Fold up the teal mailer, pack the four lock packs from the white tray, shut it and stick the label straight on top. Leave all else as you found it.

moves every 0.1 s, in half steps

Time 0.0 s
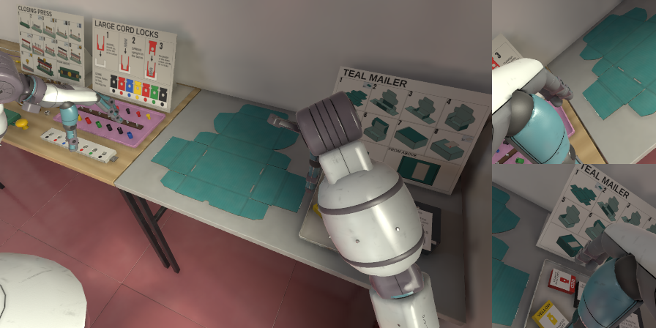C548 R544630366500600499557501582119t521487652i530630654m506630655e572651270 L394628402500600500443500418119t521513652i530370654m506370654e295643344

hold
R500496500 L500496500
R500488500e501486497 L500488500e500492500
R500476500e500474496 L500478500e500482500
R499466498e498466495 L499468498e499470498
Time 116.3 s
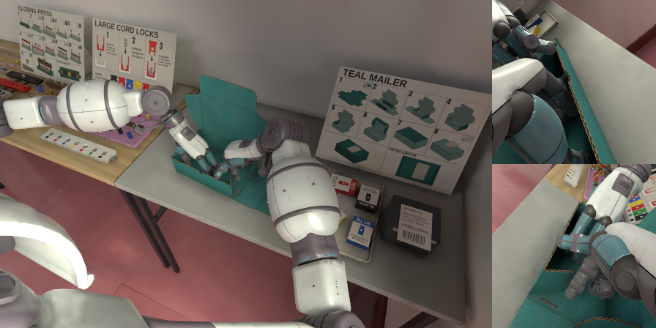C548 R490671393494600504414492551000t573603613i525564655m508555593e532636272 L457678409502600505414499551055t522480653i530406655m506404654e327613399

R469502509503500507500t457453488i503483494
R471502504505500507500t459455489i503481492 Li500483500
R472504501505500507500t459455490i503481492
R475504498503500507500t460455489
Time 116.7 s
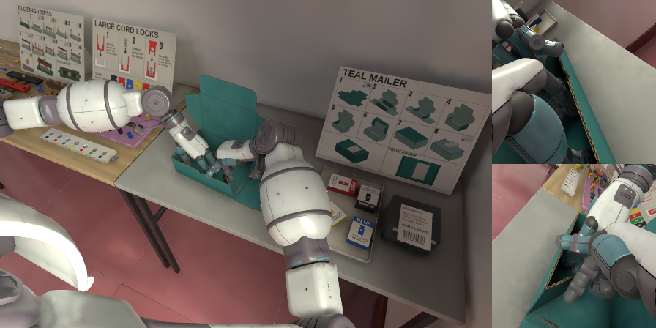C548 R483671394489599507415487551000t573603613i526557652m508555593e529639272 L457678409501600505414499551055t522480653i530405654m506404654e327613399

R476502495503500507500t457453488
R480502494502500505500t459455490 Lt499501500i501483501
R498494495502500504500t457453488
R536468502t459456489
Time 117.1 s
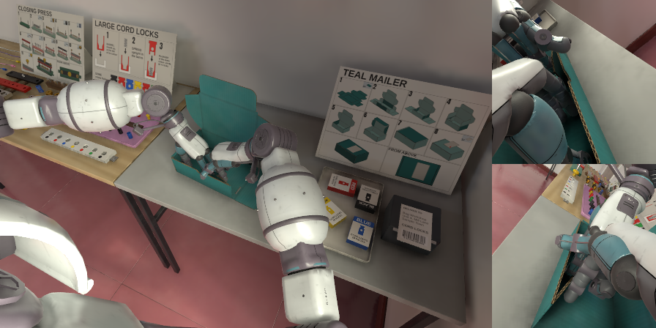C548 R481669392486599509415483550000t573603613i526557653m508555593e528640269 L457678409501600505414499551055t521480653i530405654m506404654e327613399

R570440504501500502500t459455489i502487494 Li501482501
R579422496t458453488i502490496
R562430488t459455490i499496499
R534458492t456454488i496501500
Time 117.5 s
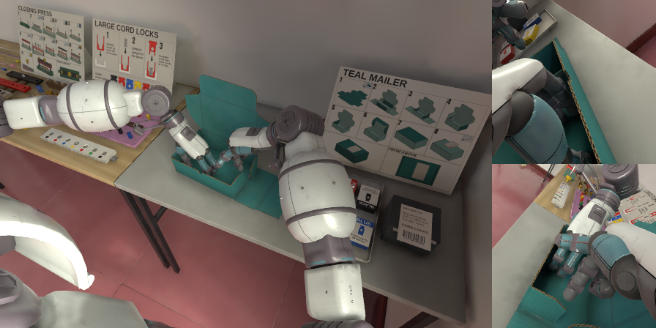C548 R494655391485598510415482550000t574603613i527561654m508555593e535634269 L457678409501600505414499551055t521480653i530405654m506404654e327613399

R511490500t458455490
Rt459455488i500498499 Lt500501500
Rt460455488 Li501481501
R503502503t458453488
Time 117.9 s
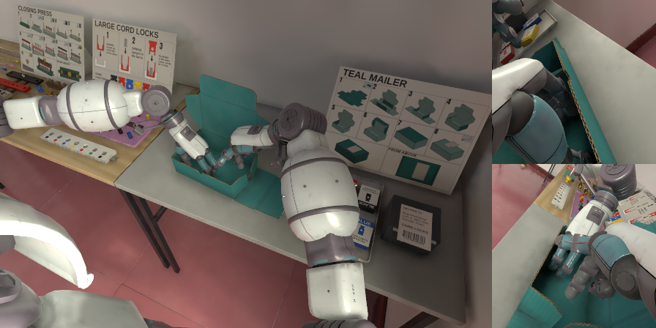C548 R494655391485598509415483550000t573603613i525563654m508555593e536633269 L457678409501600505414499551055t521480653i530405654m506404654e327613399

Rt459455490
Rt458453488 Lt501501500
R505502507t460455489i500497499
Rt460455490 Li500481501
Rt460455489
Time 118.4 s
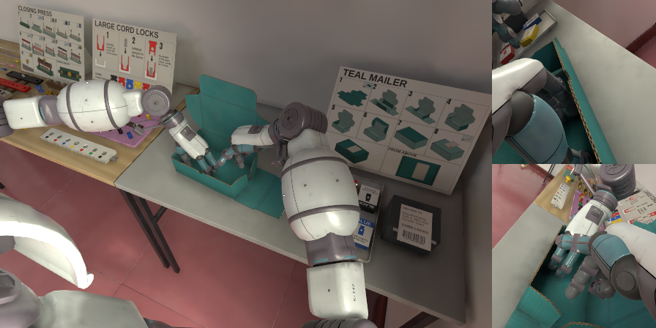C548 R495654391485598509415483550000t573603613i525564654m508555593e536633269 L457678409501600505414499551055t521480653i530405654m506404654e327613399

Rt458453488 Li500480501
Rt460455490 Lt500502501
Rt460455489
Rt463459493i500499500
Rt459453513i498517504
Rt458438533i497537504
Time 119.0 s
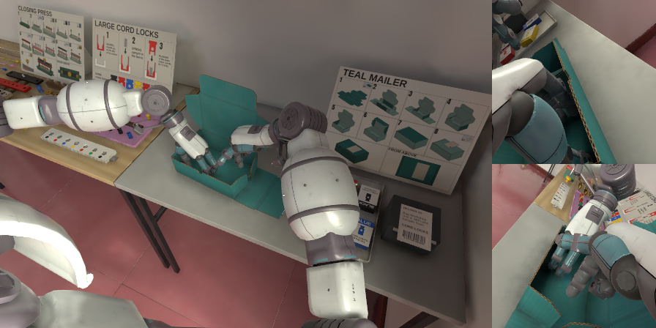C548 R495654391485598509415483550000t575604611i524571656m508555593e536633269 L457678409501600505414499551057t521481654i530404655m506404654e327613399

Rt455417545i496550499 Lt500501499i501480500
Rt445392549i499545495
Rt442376549 Lt500501499
Rt443376550
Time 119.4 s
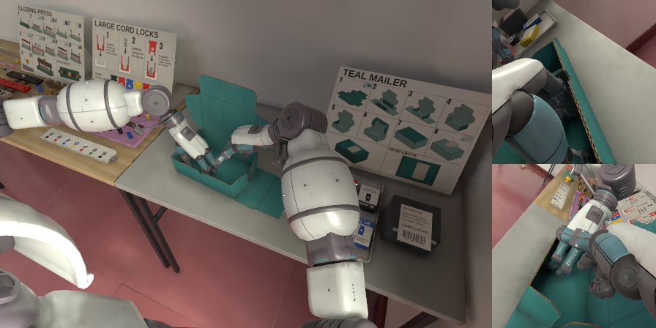C548 R495654391485598509415483550000t580598616i522625654m508555593e536633269 L457678409501600505414499551055t522479653i530405655m506404654e327613399

Rt443387535i500505498
Rt436448508i500503499 Li501479500
Rt487486497 Lt500503500
R514506498t495503500i499497501
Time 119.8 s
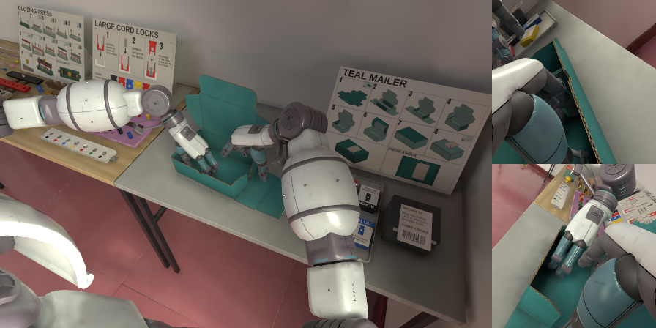C548 R495654391485598509415483550084t525487652i522628653m508555593e536633269 L457678409501600505414499551055t522479653i530405655m506404654e327613399

R539512485498500496500t497509501i500491501
R562518473496500495500t497512501i500488501e515490469
R569520468496500495500t499511500i500490500 Lt500504500i501478500
R567524468496500495500t499511500i499491500
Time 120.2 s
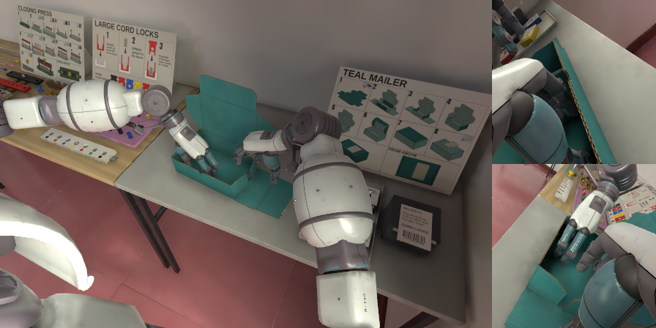C548 R505657386488599507415486551064t522500654i522615655m508555593e539631264 L457678409501600505414499551055t522479653i530405655m506404654e327613399

R566528471496500495500t500511500i500490500
R563536475496500495500t500509499i500490497 Lt499504500
R558548477t501510492i501490491 Li500478499
R552556484t501510486i500495493 Li500477499
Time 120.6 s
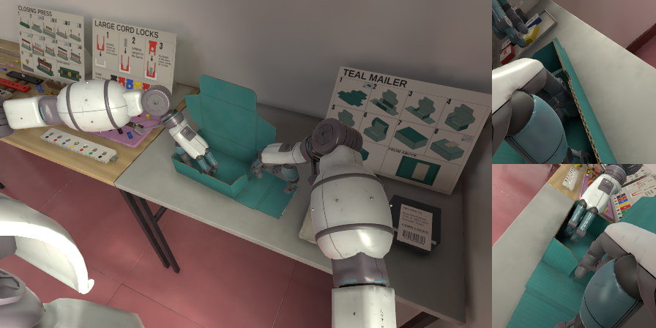C548 R517663380491599506415489551043t522514651i522601651m508555593e541628258 L457678409501600505414499551055t521480653i530405655m506404654e327613399

R544566490t500503494i501496492
R533566494499500498500i501497494
R521562497t501501497
R512552501t498503495
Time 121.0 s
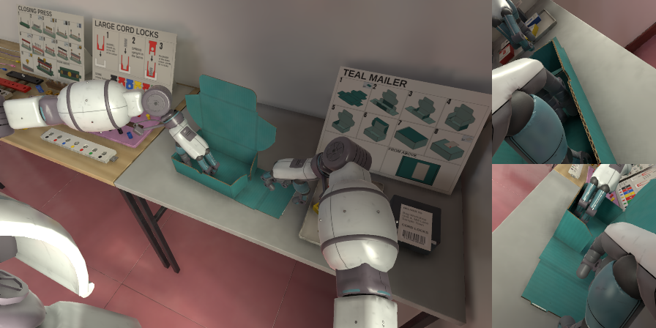C548 R524676378491599506414489551037t523518644i523596642m508555593e540630256 L457678409501600505414498551056t521480653i530404654m506404654e328613399

R506542504t500502496
R503532503
R501526502
R501520502
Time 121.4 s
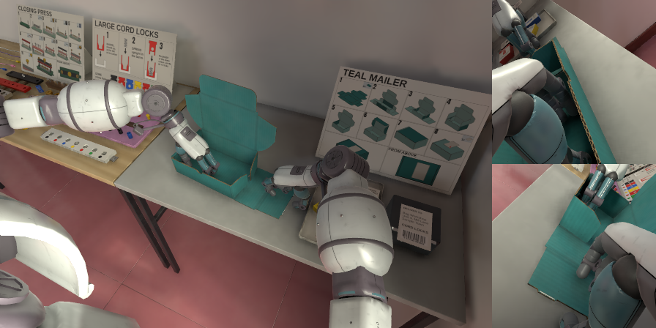C548 R524682378491599506415490551034t522520639i523596641m508555593e538632256 L457678409501600505414498551056t521480653i530404654m506404654e328613399

Li501477500
Rt501499501 Lt500503501i501477501
hold
Lt501502500
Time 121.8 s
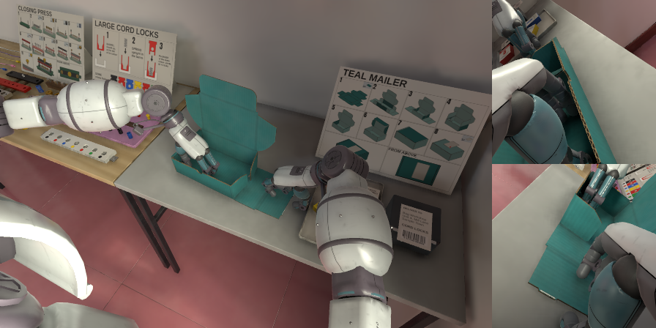C548 R524682378492600506414490551034t523521639i523596641m508555593e538632256 L457678409501600505414498551057t521481654i530404655m506404654e328613399

R499512503t501498501
R492508506
R482504510
R475504513t501499501 L501532497505500507500
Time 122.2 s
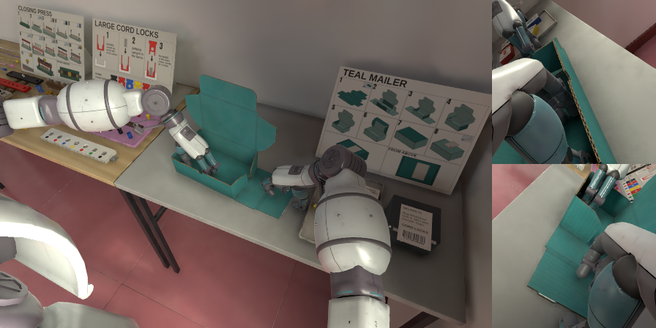C548 R523682379492600505414491551036t523519639i523596641m508555593e538632257 L457677409501600505414499551056t521480653i530404655m506404654e328613399

R478504514
R482506514t501500501
R486506513
Li501476499
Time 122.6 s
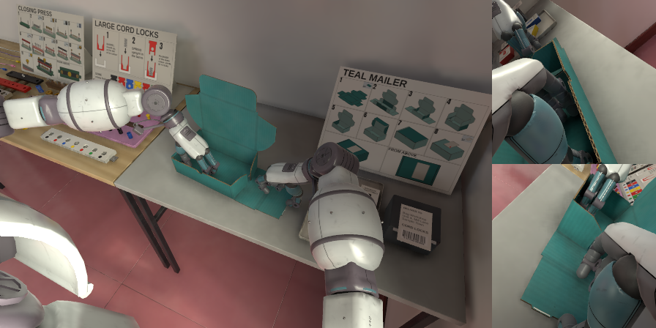C548 R519681381492600505414491551037t524518640i523596641m508555593e537633258 L457677409501600505414498551056t522480653i530404655m506404654e328613399

R492508508t500503500
Rt500504499
hold
Rt499506498
hold
R494504507t499506498 Lt499502499
R492500508t499507497
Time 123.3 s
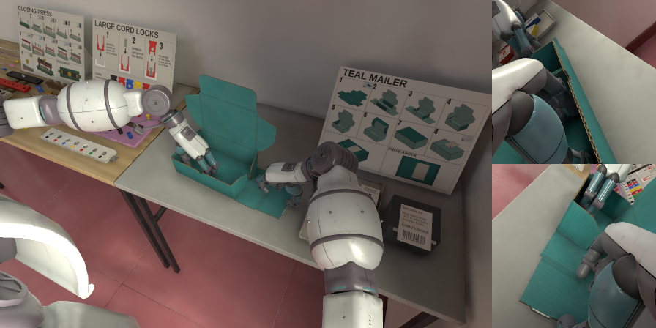C548 R519681381493600505414491551038t524517641i523596641m508555593e537633258 L457678409501600505414498551056t522481653i530404655m506404654e328613399

R492498508 L499532498t499501499i502476499
R492494508t499508496 Lt499502500
R492490508
R491488508t498509496
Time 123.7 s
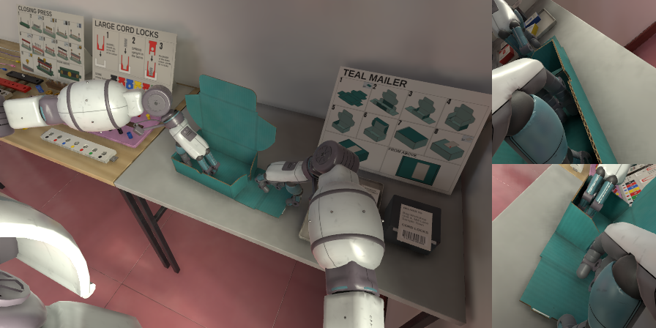C548 R519680381492600505415491551037t524517641i523596641m508555593e537633258 L457678409501600506414498551056t522480653i530403654m506404654e328613399

R489490509t498509496 Lt499502501i501477500
R487490510
R487490510t498510495
R485488511 Lt499500500i500477500
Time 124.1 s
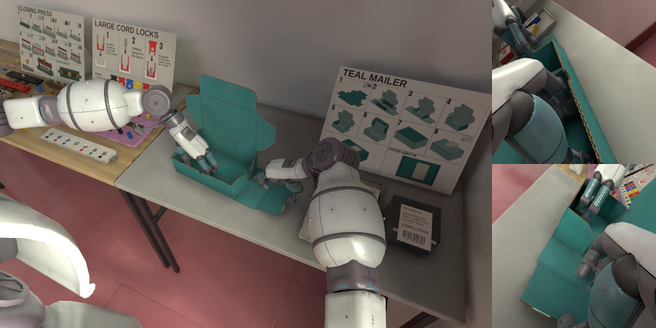C548 R519678381492600505415491551037t524517641i523596641m508555593e538632259 L457678410501600506414498551058t521482654i530403654m506404654e327613399

R485490511t498510495
R481490512t498510495
R480490513t498510495
R478488514t498510495 Li501478500
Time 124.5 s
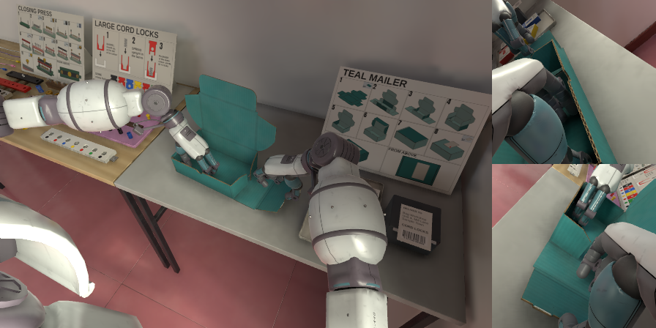C548 R518674382493600505415491551036t523519640i523596641m508555593e539631259 L457678409501600505414498551058t521481654i530403654m506404654e327613399

R479490516t498510495 Lt500499499
R479494516 Li501479500
R477496517 Li501479501
R477498517t498508498 Lt500501500i501480501
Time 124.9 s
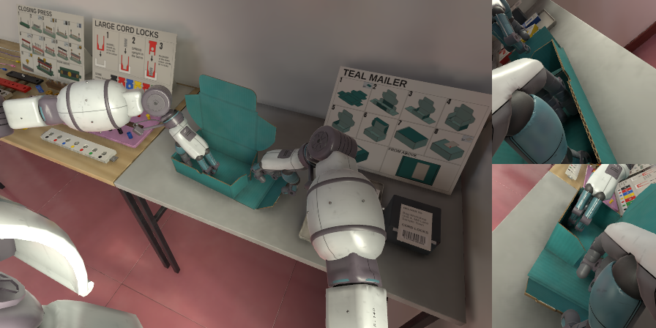C548 R516670383493600505415491551031t522524636i523596641m508555593e539631261 L457677409501600505414498551055t521479653i530403655m506404654e328613399

R481498517t499505499
R484500514t499503501 Lt500503500i501480500
R486502513t499503502
R486502513t499502503
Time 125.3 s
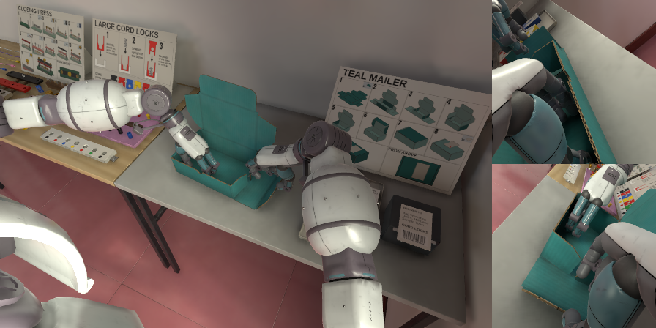C548 R513667385492600505415491551032t522523636i523596641m508555593e539631262 L457677409501600505414498551055t521478653i530403655m506404654e327613399

R483500516t498503503 Lt501504500i501481499
R481500517t498503502
R481500517 Lt501504501
R484504514t498504501 Li501481500
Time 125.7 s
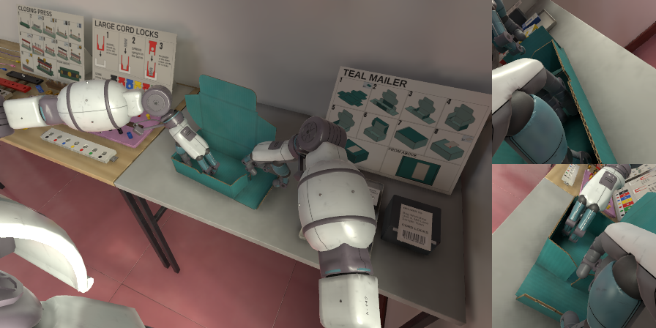C548 R510666386492600505415491551034t522521639i523596641m508555593e538631265 L457678409501600505414498551056t521480653i530403654m506404654e328613399

R490506511t499503501
hold
Rt500500501 Lt501501500i501482500
Rt500499501 Li501483501
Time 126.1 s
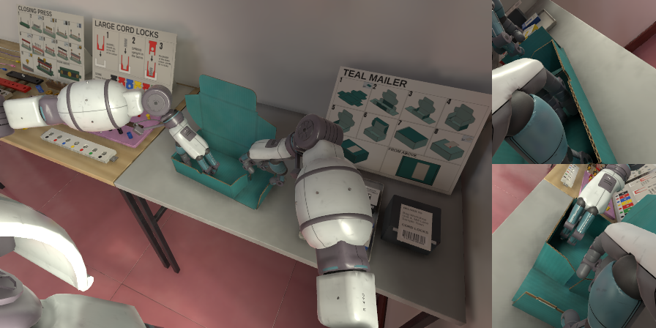C548 R508665387492600505414491551032t522523639i523596641m508555593e538632265 L457678409501600505414498551058t521482654i530403654m506404654e328613399

R503510503 Lt501500500
R517498495503500507500t500499501
R537488484505500511500t499499501 Li501483500
R555502471506500513500
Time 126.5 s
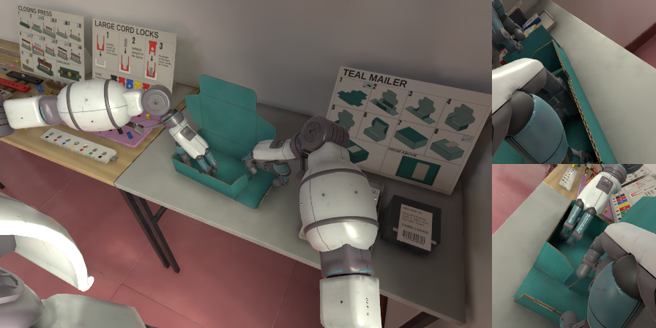C548 R511664386489599507415487551034t522521640i523596641m508555593e539631263 L457677410501600505414498551057t522481654i530403655m506404654e328613399

R562528466507500512500 Li501484500
R558556468506500513500t501499500 Lt500500499
R549564477508500514500
R531568486510500518500 Li501485500
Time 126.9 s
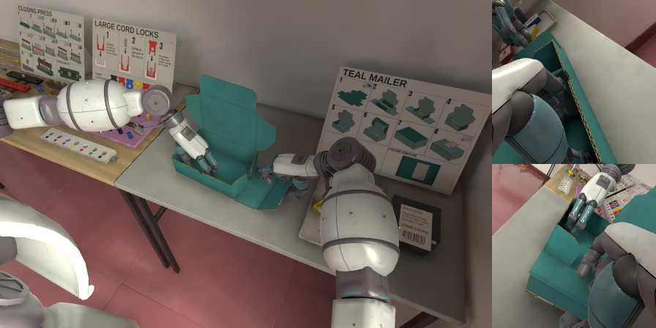C548 R522671380480597512417476550034t523521640i523596641m508555593e538632255 L457677409501600505414498551056t522479653i530403655m506404654e328613399

R513566494510500518500
R489546509506500513500 Lt499502500i500485501
R470522522502500505500
R463500525499500498500
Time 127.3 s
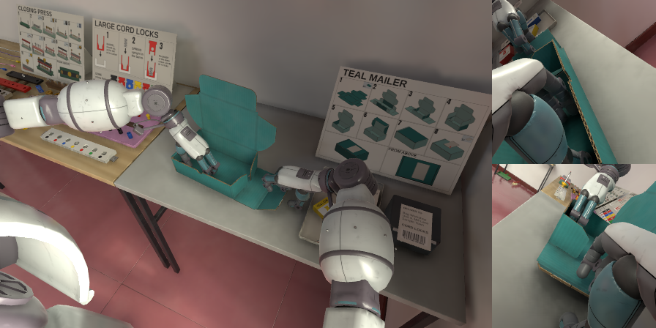C548 R520680381471594518419466548034t523520640i523596641m508555593e533637255 L457678409501600505414498551056t522480653i530403655m506404654e328613399

R469490520497500493500t500499500
R480484515493500490500
R486486513493500490500
R486472513 Li501485500
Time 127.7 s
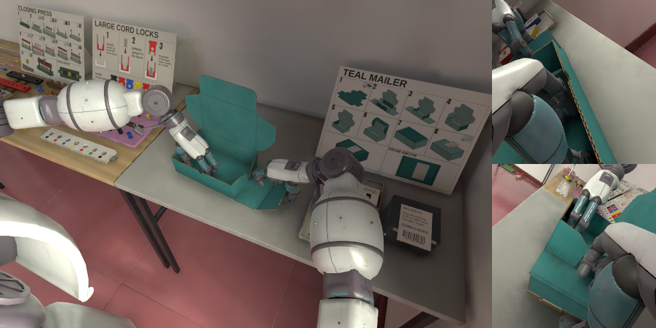C548 R515677384477596514417473549035t523520640i523596641m508555593e534636258 L457677409501600505414498551056t521480653i530403655m506404654e328613399

R479456516500500500500
R472440521502500504500
R464440527502500505500 Lt500502501i500486501
R453442532
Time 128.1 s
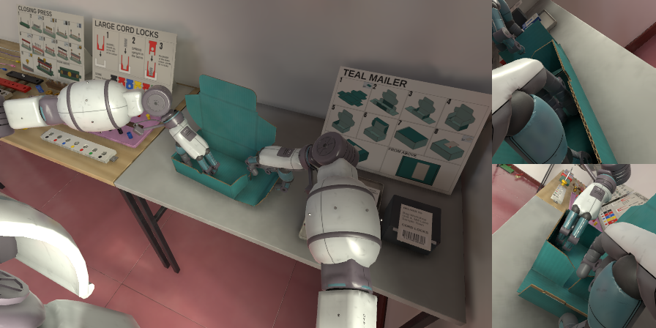C548 R509666387476596515418472549036t523519640i523596641m508555593e535635260 L457678409501600505414498551057t521481653i530403654m506404654e328613399

R444444537t500501499
R441452539502500504500
R441466539 Li501487501
R439480540502500505500 Lt500499500
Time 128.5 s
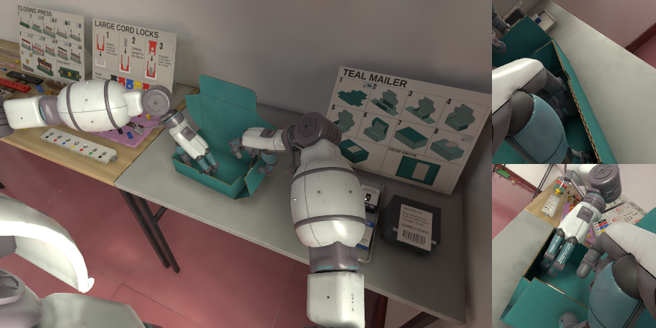C548 R497655394475595516418470549035t523519639i523596641m508555593e533636268 L457678409501600505414498551058t521482654i530403655m506404654e328613399

R438488543502500505500
R439498540502500505500t500501500
R443506538502500505500t500501500
R466510526 Lt500499499i501488501
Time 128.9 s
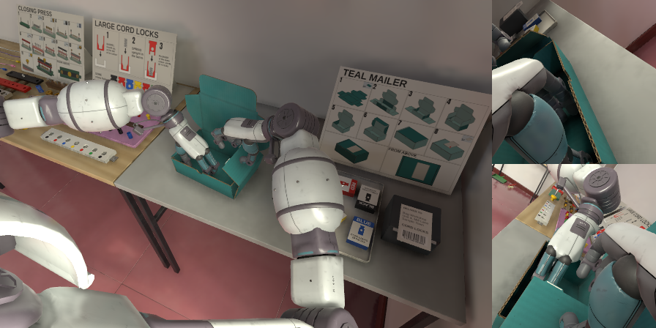C548 R484653402472594517419467548035t523520639i523596641m508555593e528639276 L457678409501600505414499551057t521481654i530403655m506404654e327613399

R488506512
hold
R503504501 Lt500501500
Li500488501
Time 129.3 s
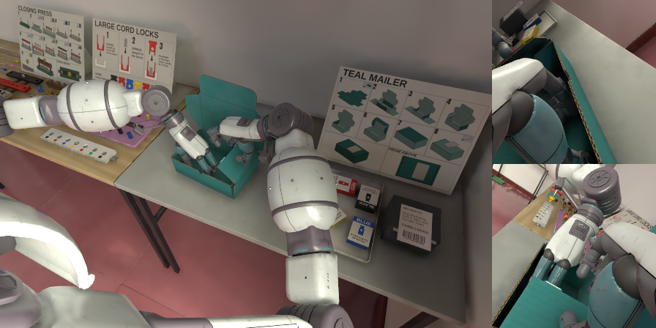C548 R483654403471594517419466548034t523521639i523596641m508555593e527640277 L457678409501600505414499551056t521480653i530403655m506404654e327613399

hold
R502500504t501499501
R503468503
R506430499501500502500
